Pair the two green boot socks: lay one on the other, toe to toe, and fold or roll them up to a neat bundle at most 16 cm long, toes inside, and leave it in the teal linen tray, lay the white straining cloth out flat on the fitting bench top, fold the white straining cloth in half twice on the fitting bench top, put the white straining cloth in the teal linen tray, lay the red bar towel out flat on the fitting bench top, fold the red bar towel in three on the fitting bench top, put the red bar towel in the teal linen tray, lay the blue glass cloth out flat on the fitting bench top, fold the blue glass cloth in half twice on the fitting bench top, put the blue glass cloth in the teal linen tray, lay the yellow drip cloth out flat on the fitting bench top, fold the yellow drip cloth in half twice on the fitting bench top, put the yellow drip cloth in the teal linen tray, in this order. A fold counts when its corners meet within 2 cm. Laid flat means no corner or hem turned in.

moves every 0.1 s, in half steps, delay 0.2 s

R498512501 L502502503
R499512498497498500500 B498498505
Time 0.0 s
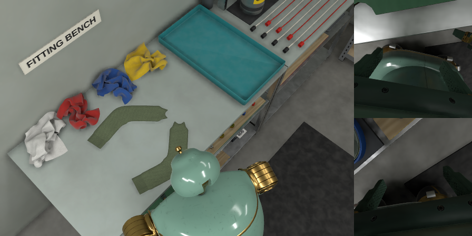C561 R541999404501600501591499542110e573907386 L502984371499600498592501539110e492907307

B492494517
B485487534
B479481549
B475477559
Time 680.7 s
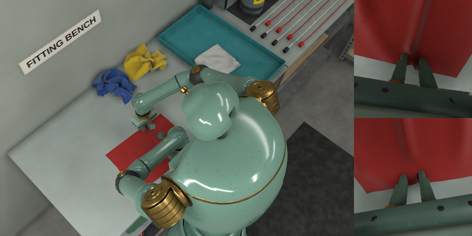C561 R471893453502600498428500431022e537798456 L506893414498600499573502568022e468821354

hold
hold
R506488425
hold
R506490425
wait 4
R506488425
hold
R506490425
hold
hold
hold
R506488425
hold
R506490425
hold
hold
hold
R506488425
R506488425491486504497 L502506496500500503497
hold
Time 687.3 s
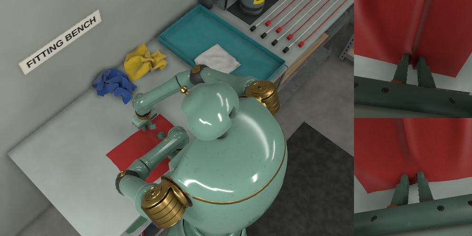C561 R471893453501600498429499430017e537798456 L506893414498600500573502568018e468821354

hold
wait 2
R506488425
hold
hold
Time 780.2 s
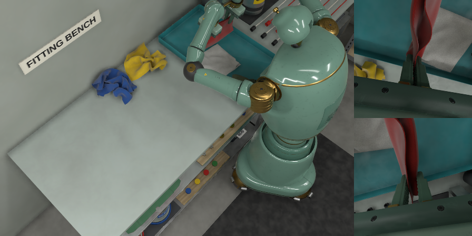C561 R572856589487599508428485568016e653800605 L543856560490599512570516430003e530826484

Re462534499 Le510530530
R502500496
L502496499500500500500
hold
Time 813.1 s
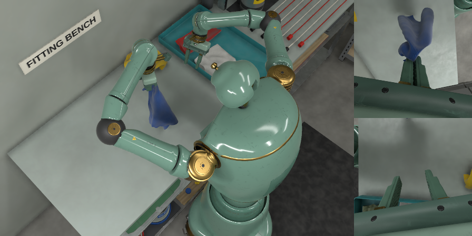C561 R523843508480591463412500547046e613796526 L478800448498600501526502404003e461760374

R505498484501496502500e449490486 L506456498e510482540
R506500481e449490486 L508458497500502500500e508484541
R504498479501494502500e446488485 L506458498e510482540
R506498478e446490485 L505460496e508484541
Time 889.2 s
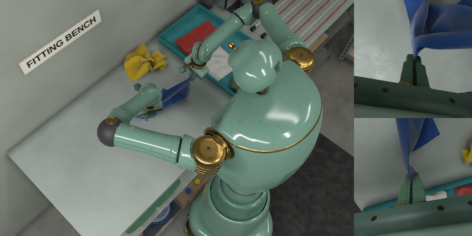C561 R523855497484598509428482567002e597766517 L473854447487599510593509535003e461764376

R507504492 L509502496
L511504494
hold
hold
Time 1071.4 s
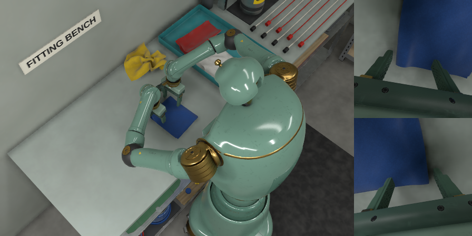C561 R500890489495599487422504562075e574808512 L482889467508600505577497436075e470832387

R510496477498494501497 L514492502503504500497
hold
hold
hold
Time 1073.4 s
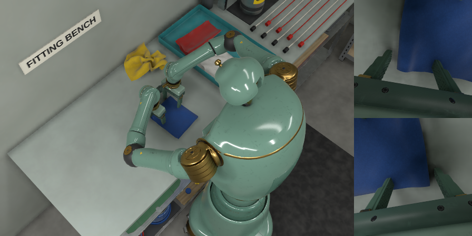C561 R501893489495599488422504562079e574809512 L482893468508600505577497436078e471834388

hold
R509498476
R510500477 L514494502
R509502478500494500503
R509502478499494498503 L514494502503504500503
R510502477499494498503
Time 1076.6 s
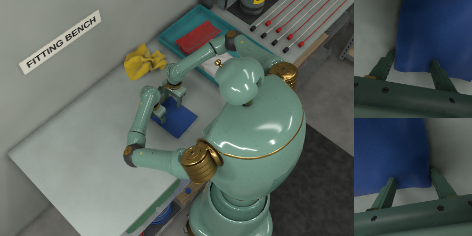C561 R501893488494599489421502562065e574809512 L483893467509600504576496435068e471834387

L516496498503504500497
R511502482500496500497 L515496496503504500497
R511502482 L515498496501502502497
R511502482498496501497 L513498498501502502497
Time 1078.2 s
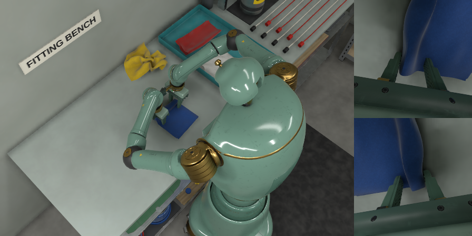C561 R504893486494599489421502562040e576809513 L486893465508600504577496436043e471835386

R509504486 L512500496503502500497
R510502487500498500497 L512500496502502499497
R512502486 L512500496500502500497
R509504486500498500497 L512500496501502502497
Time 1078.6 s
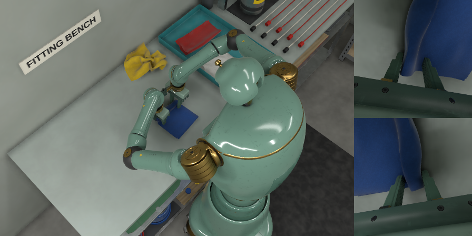C561 R505893485494599489421502562034e577809513 L486893464508600505577497436037e471835385

R510504487 L512500496501502502497
R510502487500496500497 L509500496501502502497
R510502487 L509500496500502500497
R510504487501498502497 L509502496500502500497
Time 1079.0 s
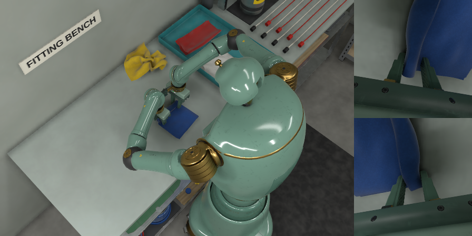C561 R506893485494599489422502562029e577809514 L487893463508600505577497436031e471835385

R510504487 L509500496501500502497
R509504488500498500497 L509500496501500502497
L508502497501502502497
R507502490500498500497 L506502498500502500497
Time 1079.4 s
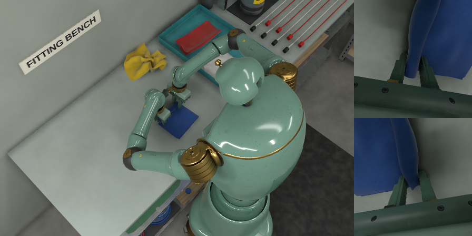C561 R507893484493599489421501562024e578809514 L488893463508600504577496436025e470835384

L506502498500502500497
R507504492500498500497 L506502498501502502497
L504500499501502502497
R505504494500498500497 L504502499501500502497
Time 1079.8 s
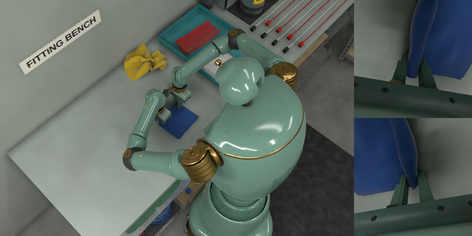C561 R507893484493599489421502562018e578809514 L488893462509600504577496436020e470835384

hold
R507504492503498500497 L504502499501500502497
hold
R505504494500498500497 L504502499500502500497
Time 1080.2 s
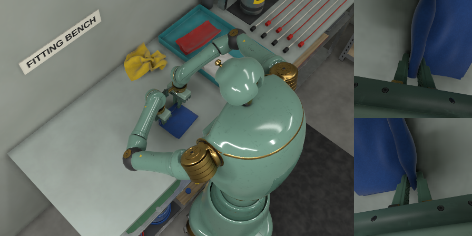C561 R507893484494599488421502562014e578809514 L488893462508600505577497436017e470835384

hold
R507504492500498500497 L506502498501502502497
hold
R506504491500498500497 L504502499501500502497
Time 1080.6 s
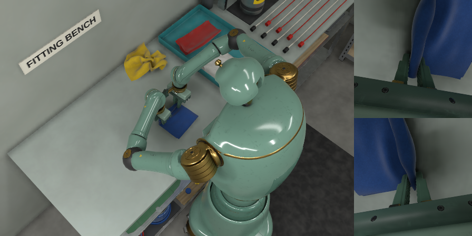C561 R507893484493599489421502562013e578809514 L488893462509600504577496436016e470835384

R506502491 L504500499
R506496491 L504494499
R506488491 L506486501
R506474491499498498497 L507476500501500502497
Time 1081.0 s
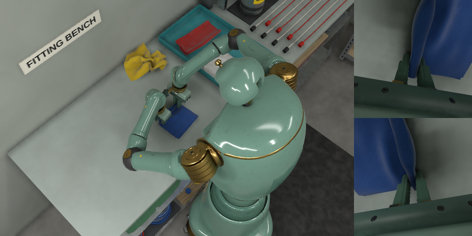C561 R507893484493599489421502562012e578809514 L488893462508600505577497436015e470835384

R507466490 L507468500502500503500
R508460487 L506462498501500502497
R508458484 L509456496
R511458484499498498500 L510454493
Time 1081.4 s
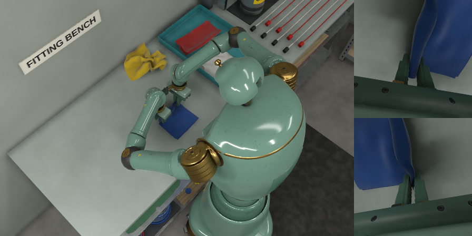C561 R507888484494599488421503562007e578806515 L488889463507600505577498437015e469833384

R514458485499500498500 L511454492
R515460484 L513454490500504500500
R515460486500500497500 L516456491
R516458485 L517458492
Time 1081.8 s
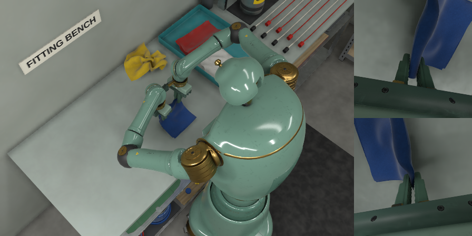C561 R508879482494599487422503562007e579801516 L489880461507600505577498437014e466828384

R516458485499500498500 L517458492499502498500
R516460488 L517458492
R518462487499500498500 L518458491497504500500
R520462487500502497500 L518458494
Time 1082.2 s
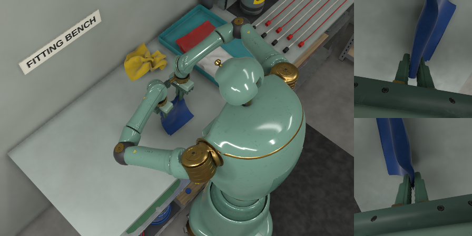C561 R510870481495599487423504563007e580795518 L491871460508600505576497436014e463822385

R522460489500502497500 L518456497499502498500
R523460488498502497500 L518458497499502498500
R523460490 L520458497499504498500
R522462493499502498500 L520458500498504497500e511490532
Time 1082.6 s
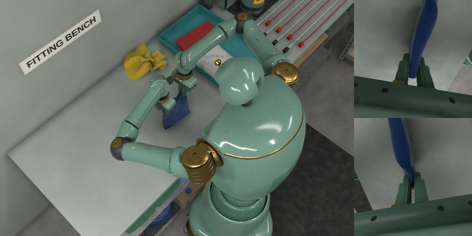C561 R513861479496599487424505565007e583789519 L494862458509600504575496434014e461815387

R523462498499502498500 L520460503
R522464503498504497500 L520464507499502498500
R522466506 L520466513
R523470510500502497500 L520468517497502500500
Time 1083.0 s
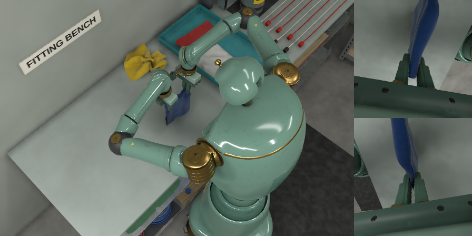C561 R518853478496599485425507566007e587783520 L497853458511599502573493432015e461809390

R524472515500502497500 L523470520499504498500
R526474518499504498500 L522472523500504500500
R523476518 L521474524
R516482515 L517480520500502500500
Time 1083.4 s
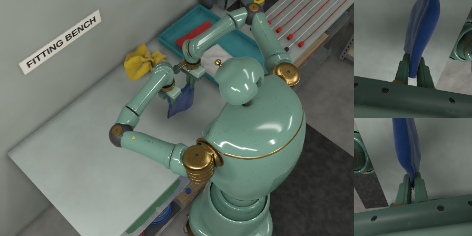C561 R522846481498599484426509567007e592779521 L501846462512599500572492431015e462803395

R510488510500502497500 L515486514
R505494504
hold
hold
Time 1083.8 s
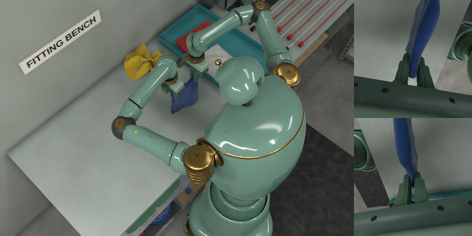C561 R525842485498599484428510568007e597777522 L504842466512599500571491430014e464800400

hold
hold
hold
L506498501
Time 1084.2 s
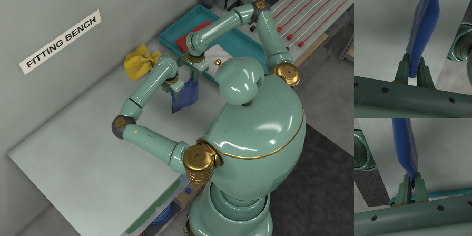C561 R525841485498599484428510568007e597777522 L504842466512599500571491430014e464800400

hold
hold
hold
R503500498
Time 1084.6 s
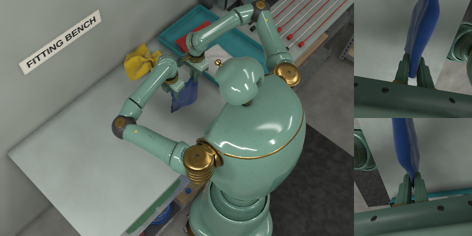C561 R525842485498599484428510568007e597777522 L504842466512599500571491430014e464800400

hold
hold
hold
hold
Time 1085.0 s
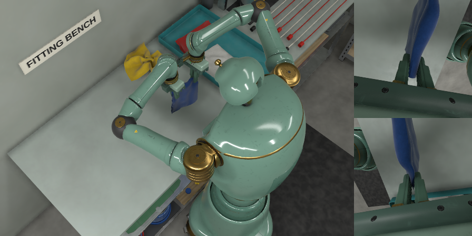C561 R525842485498599484428510568007e597777522 L504842466512599500571491430014e464800400

hold
hold
hold
hold
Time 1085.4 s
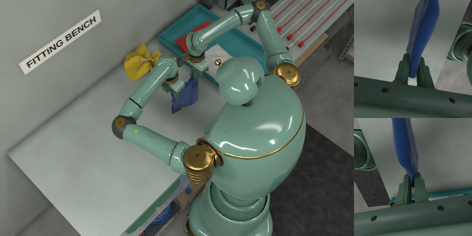C561 R525842485498599484428510568007e597777522 L504842466512599500571491430014e464800400

hold
hold
B500498500
B500492500
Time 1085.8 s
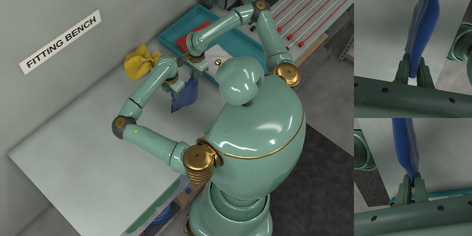C561 R525842485498599484428510568007e597777522 L504842466512599500571491430014e464800400

B500484500
B500477500
B500470501
B500462501
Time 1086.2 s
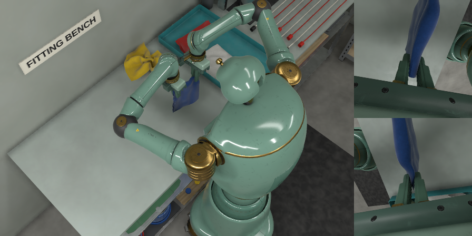C561 R528841487499599484428510568007e600777525 L506842468512599500571491430014e467800403

B500456501
B499451501
B499447501
B499443501
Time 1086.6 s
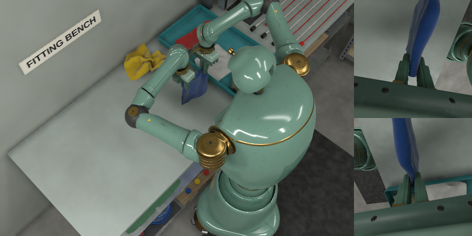C561 R538841499499599484428510568007e610777536 L517842480512599500571491430014e477800414

B499439501
B499437501
B499435501
B499436502
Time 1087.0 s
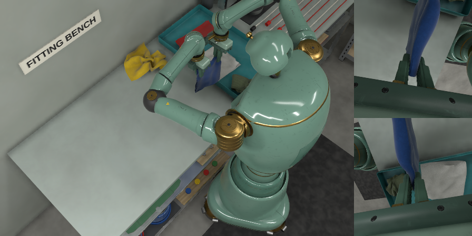C561 R555842516498599484428510568007e627777553 L534842497512599500571491430014e494800431

B499435502
B499437502
B499439502
B499443502
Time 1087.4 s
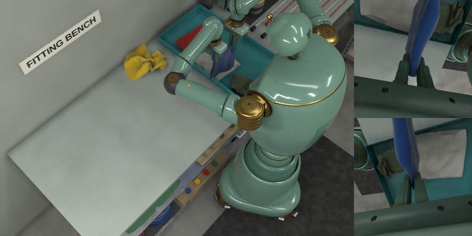C561 R574842537498599484428510568007e646777574 L553842517512599500571491430014e513800451

B499447502
B499452502
B499458502
B499464502
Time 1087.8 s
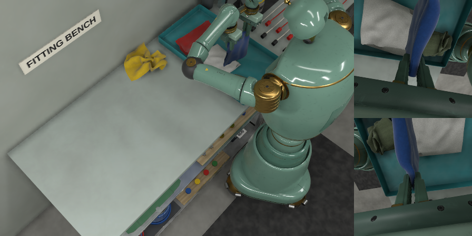C561 R591842555498599484427510568007e663777592 L570842536512599500571491430014e531800469

B499470502
B499478502
B499486502
B499493503
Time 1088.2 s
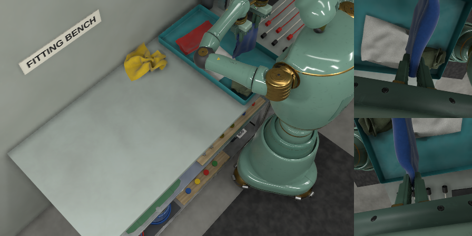C561 R603842567498599484427510568007e674777603 L581842547512599500571491430014e542800481

hold
hold
hold
hold
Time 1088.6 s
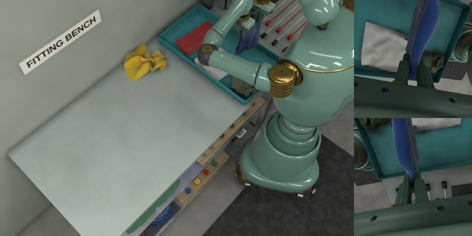C561 R605842569498599484427510568007e676777606 L584842550512599500571491430014e544800484

hold
hold
hold
hold
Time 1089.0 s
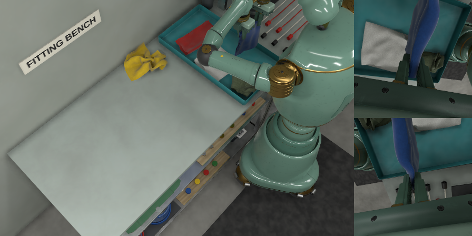C561 R605842569498599484427510568007e676777606 L584842550512599500571491430014e544800484

hold
R504502495 L502500496 B500500500
hold
R502500496
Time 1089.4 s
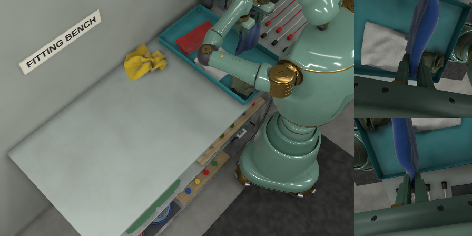C561 R605842569498599484427510568007e676777606 L584842550512599500571491430014e544800484

L503498498
hold
hold
hold
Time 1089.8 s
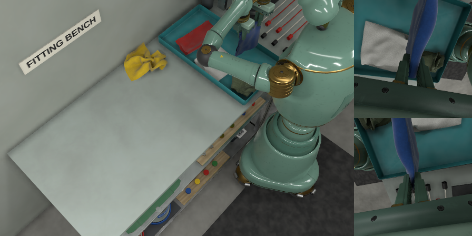C561 R605842569498599484427510568007e677777606 L584842550512599500571491430015e544800483

hold
R507504492499500498500 L511502494499500498500
R514510489498500497500 L518508491498500497500
R522516486495502494500 L524514489496502495500
R524520485494502492500 L526520488495502494500
R524526485493502490500 L528526487491502492500
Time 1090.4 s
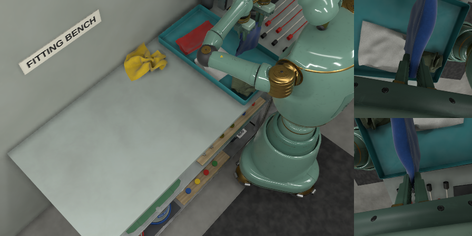C561 R607843569499598483428512568007e677778607 L585843549514599499571489430015e544801484

R520530487494502489500 L525530486491502492500
R516534491494502489500 L518532491493502490500
R509536496494500492500 L511536494494502492500
R500536500496500495500 L502534499496500495500
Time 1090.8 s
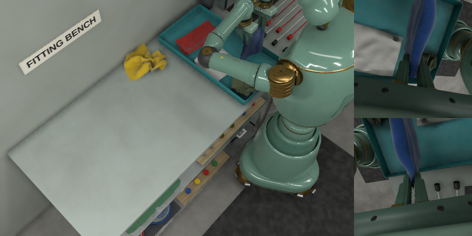C561 R611848567506597478430520568007e678781607 L590849546519598493569481430015e545805485

R495534504498500497500 L495532506498500497500
R487526510 L488524514
R481522514 L486518521
R479518518 L482516523501502502500
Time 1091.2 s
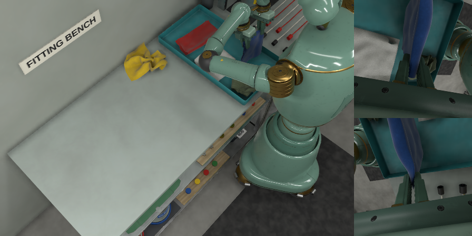C561 R611855567510596474431525568007e676786608 L590856547524596489567475430015e547810484

R479518518 L481516522502502503500
R479518518501498502500 L483516520504502502500
R481520514 L484514519504502502500e530526527
R483518510503498500500 L488512517
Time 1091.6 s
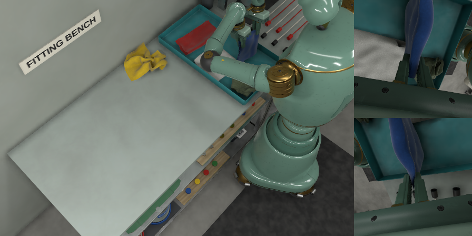C561 R606860572510596474431526568007e673789607 L586860552524597489567475430015e549813486

R485514506 L492508516504504502500
R491512502501496502500 L498504511
R496510498 L504500505
L508496501
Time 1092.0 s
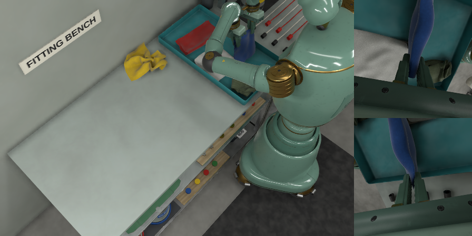C561 R601863576510596475431525568007e670791606 L581864557523597489567476430015e551815488

hold
L516492495506506501500
hold
hold
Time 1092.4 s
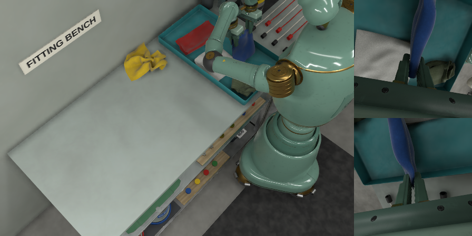C561 R600865578509596475431524568007e669792606 L579865558523597489567476430015e551816488

L515492496
hold
R508500484
hold
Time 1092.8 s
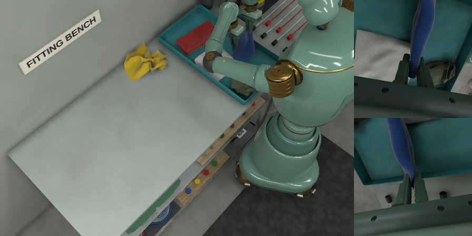C561 R600865578509596475431524568007e669792606 L579865558523597490567477430015e551816488

R507500482
hold
hold
hold
R506502488 L514494499
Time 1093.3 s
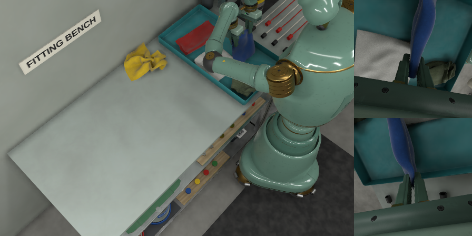C561 R599865578509596475431524568007e669792606 L579865558523597490567477430015e551816488

R503506490 L510498503504506502500
R500510493 L505502506
R495514494503494500500 L504504509507508502500
R494516495504494502500 L504508512508508504500
R493518498502494503500 L504508515508508504500
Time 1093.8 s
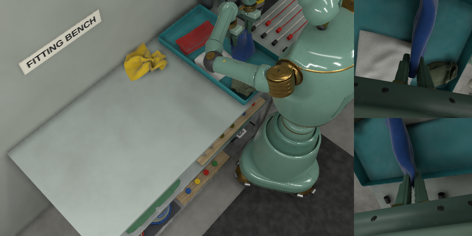C561 R598866579509596475431524568007e668793605 L578866559522597490568477430015e552816489

R493522498 L503508518
R494526495501494502500 L505508516510508503500
R493522490502492503500 L506506515
R493518488 L509504516510510503500
